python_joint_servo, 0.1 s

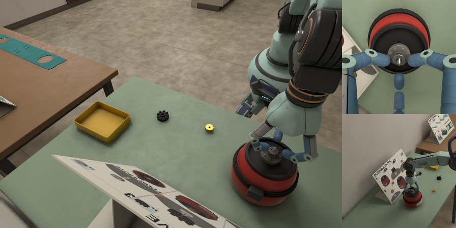R joints -33 29 76 -5 67 -115, 472 303 150, 0 0 -100, -87 50 0, 32, tips 0 -24 133, 21 12 133, -20 12 133. Torso joints 235. Camera 804 402 537, -37 -60 -71, -83 56 -4
arm.servo_j([-0.571, 0.509, 1.325, -0.095, 1.168, -2.015])
arm.gripper.move(0.032)
arm.move_thumb(0.000, -0.024, 0.133)
arm.move_index(0.021, 0.012, 0.133)
arm.move_middle(-0.020, 0.012, 0.133)
torso.move(0.235)

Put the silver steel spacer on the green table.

arm.servo_j([-0.571, 0.509, 1.326, -0.095, 1.167, -2.007])
arm.move_middle(-0.021, 0.012, 0.133)
